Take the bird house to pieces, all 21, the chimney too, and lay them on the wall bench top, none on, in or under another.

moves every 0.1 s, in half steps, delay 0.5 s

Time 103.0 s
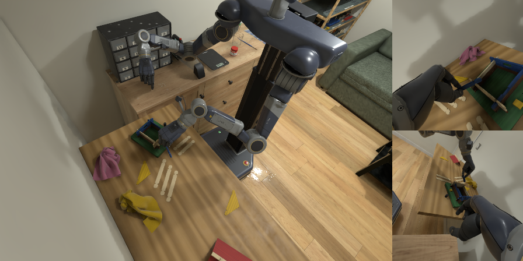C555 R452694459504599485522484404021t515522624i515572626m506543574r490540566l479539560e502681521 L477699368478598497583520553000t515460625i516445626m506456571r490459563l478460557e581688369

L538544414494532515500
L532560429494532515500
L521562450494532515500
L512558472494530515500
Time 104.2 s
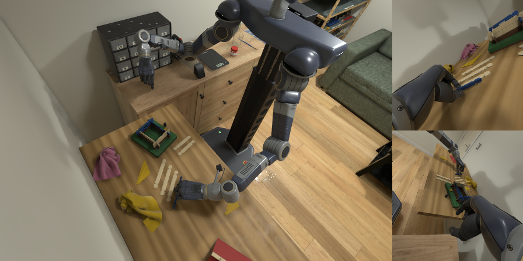C555 R452694459504599485522484404021t515522624i515572626m506543574r490540566l479539560e502681521 L495721322451587510586549491000t515460625i516445626m506456571r490459563l478460557e601687361

L501498503
hold
L501500503
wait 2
Lt501497499
Lt500499500i500501500
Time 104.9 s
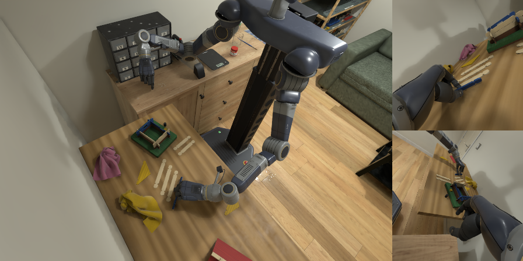C555 R452694459504599485522484404021t515522624i515572626m506543574r490540566l479539560e502681521 L495722323451587510586550490000t515460625i516445626m506456571r490459563l478460557e601687361

L504496502t500501500i500499500
Lt500502500i500498500
Lt500503500i500497500
Lt500504500i499495500
Lt500511499i499490499m500500502r500500501l500500501
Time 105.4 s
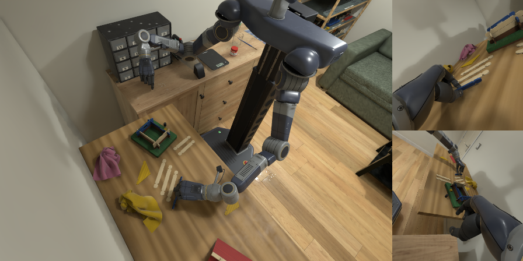C555 R452694459504599485522484404021t515522624i515572626m506543574r490540566l479539560e502681521 L495722323451587510586550490000t515460625i516445626m506456571r490459563l478460557e601687361

Lt500511499i499490499r500500502l500500502
Lt500511499i499493499m500500502
Lt500509500i500497500m500500501r500500502
Lt500509501m500501501
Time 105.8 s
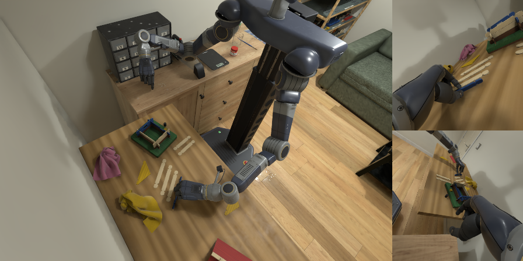C555 R452694459504599485522484404021t515522624i515572626m506543574r490540566l479539560e502681521 L495722323451587510586550490000t515463625i516442626m506456571r490459563l478460557e601687361

Lr500501501l501501501
Lt500508502
L504502500t500508502
L509502500t500508502
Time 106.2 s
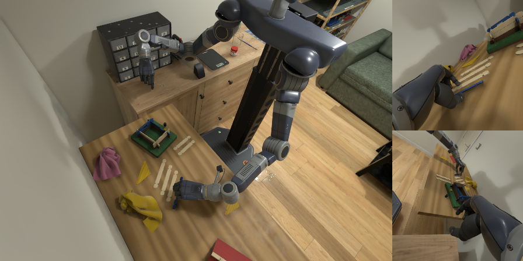C555 R452694459504599485522484404021t515522624i515572626m506543574r490540566l479539560e502681521 L495721323451587510586550490011t515470623i515433625m506456573r490459565l478460558e601687361

L513498500t500508502
L516496499
L516488499t500507501
L514482503
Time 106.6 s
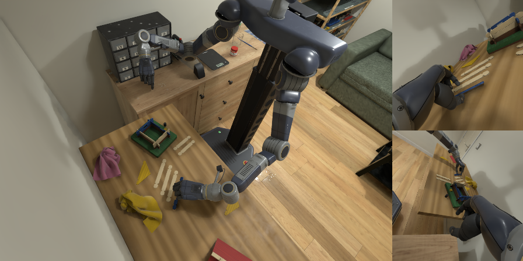C555 R452694459504599485522484404021t515522624i515572626m506543574r490540566l479539560e502681521 L495721323451587510586550490012t515472623i515433625m506457574r490460566l479461559e601687361

L502478517497506494500t500499500e507490486
L486474536494512486500t500495500
L472468558493514483500t500494499
L465466576493516483500
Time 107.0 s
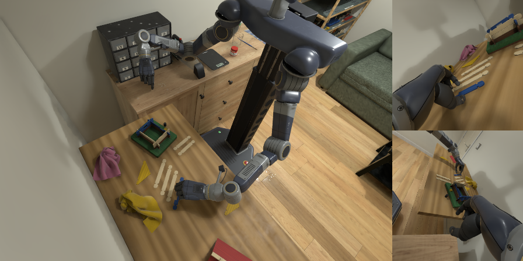C555 R452694459504599485522484404021t515522624i515572626m506543574r490540566l479539560e502681521 L498720323451587510586550490017t515477625i515433625m506457574r490460566l479461559e602687362

L462466586491514482500
L459466591491514482500e471474474
L458468593493514483500e461470471
L458472593493514483500e449470473
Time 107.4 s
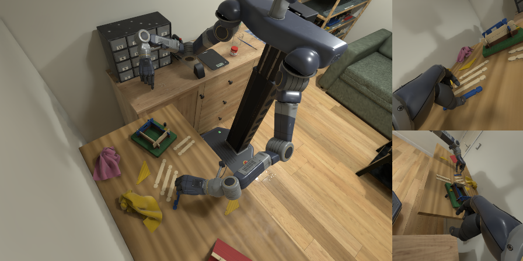C555 R452693459504599485522484404021t515522624i515572626m506543574r490540566l479539560e502681521 L497715328458590510589543483017t515477625i515433625m506457574r490460566l479461559e604685359

L458476593492514485500e440468478
L458476593492514485500e432464483
L461478592493514483500e424460490
L462482586493514483500e420460497
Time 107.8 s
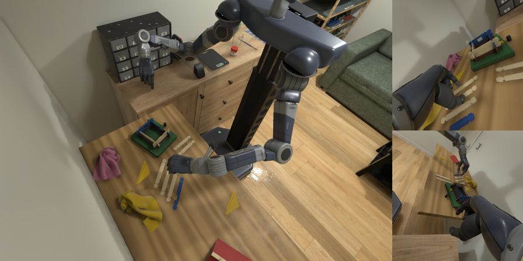C555 R452693459504599485522484404021t515522624i515572626m506543574r490540566l479539560e502681521 L488708347472596508591529471014t515474624i515433625m506457574r490460566l479461559e599681355

L467488573495514484500e423462505
L474494559494514486500e432466510
L483500541494510490500
L492502525497506494500
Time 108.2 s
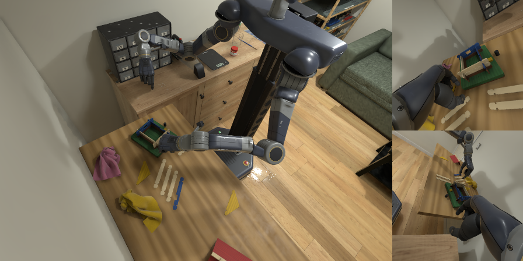C555 R452694459504599485522484404021t515522624i515572626m506543574r490540566l479539560e502681521 L479703367485599505590515460014t515474624i515433625m506457574r490460566l479461559e586674350

L499502511
hold
hold
L502498501
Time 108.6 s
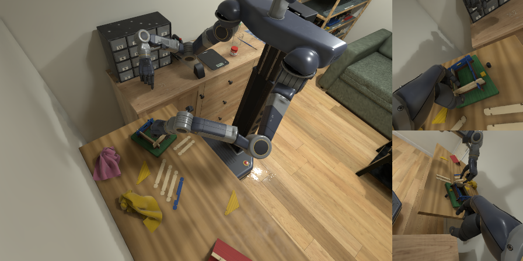C555 R452694459504599485522484404021t515522624i515572626m506543574r490540566l479539560e502681521 L472701382498600500587502450014t515474624i515433625m506457574r490460566l479461559e570666350

L502500501t500497500i500504500
L503506499t500496500i500505500
L503514499i500505500
L503518499t499496500i500506500
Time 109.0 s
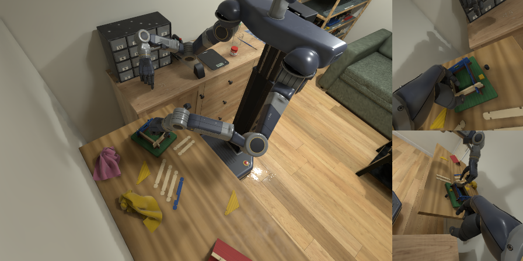C555 R452694459504599485522484404021t515522624i515572626m506543574r490540566l479539560e502681521 L471702385500600499586500449014t515474624i515433625m506457574r490460566l479461559e566664351

L502518501t499496500i500505500
L502516501i501506500
L503510499t500496500i501506500
Lt500496500i500506500
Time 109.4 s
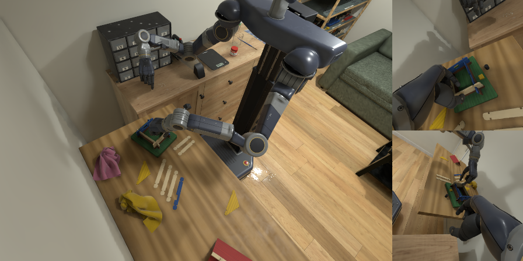C555 R452694459504599485522484404021t515522624i515572626m506543574r490540566l479539560e502681521 L471703385500600500586500449010t516471624i516436626m506457574r490460566l479461559e566664351

Lt500496500i500506499
Lt500496500
Lt500496500
Lt501497499i501503499r500500499
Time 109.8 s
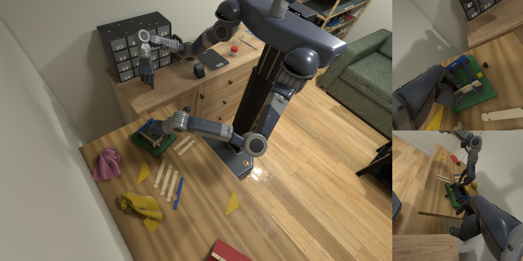C555 R452694459504599485522484404021t515522624i515572626m506543574r490540566l479539560e502681521 L471707385500600500586500449003t515467624i516443626m506457574r490460566l479461559e567666352

L504498502m500500498r500499498l500500498
L504496502i501504499
L503492499t500498499m500500497r500499498
L503484499
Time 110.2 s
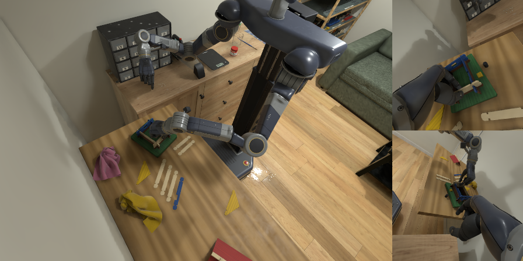C555 R452694459504599485522484404021t515522624i515572626m506543574r490540566l479539560e502681521 L471707384500600500586500449000t515464625i516448626m506457574r490460566l479461559e567666353

L502480501
L503478499
L503480499
L503488499
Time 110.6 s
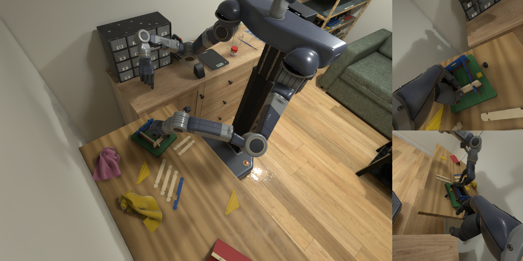C555 R452694459504599485522484404021t515522624i515572626m506543574r490540566l479539560e502681521 L471707385500600500586500449000t515464624i517448626m506457572r490459564l479461558e567666352

hold
hold
L518498496507502508500
L535498489514506516500
